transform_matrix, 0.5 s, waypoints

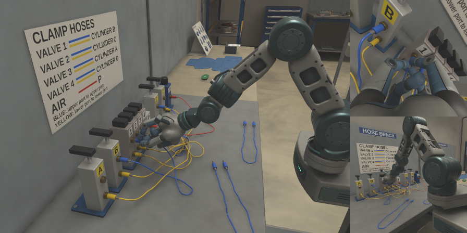R 692 126 115, 83 0 -56, 0 -100 0, 2, tips 0 -12 158, 20 0 159, 0 10 157, 23 0 99. Base. Camera 407 831 606, 22 -86 -46, -97 -24 -1
matrix: 0.563 0.002 0.826 0.692 -0.003 -1.000 0.004 0.126 0.826 -0.005 -0.563 0.115; gripper: 0.002; thumb: 0.000 -0.012 0.158; index: 0.020 0.000 0.159; middle: 0.000 0.010 0.157; ring: 0.023 0.000 0.099
base: 0.000 0.000 0.000

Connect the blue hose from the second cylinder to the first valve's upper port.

matrix: 0.563 0.000 0.826 0.703 -0.004 -1.000 0.002 0.125 0.826 -0.005 -0.563 0.116; gripper: 0.000; thumb: 0.000 -0.005 0.155; index: 0.017 0.000 0.158; middle: 0.000 -0.003 0.149
